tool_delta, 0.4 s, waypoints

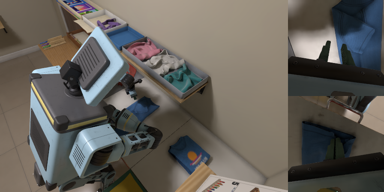R -187 1045 595, 0 100 0, -97 0 26, 2. L -43 979 849, 19 97 17, 35 9 -93, 30. Base. Camera 1831, 3 75 66, 100 -3 0

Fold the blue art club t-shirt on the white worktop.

R499503490500500500501 B500500500
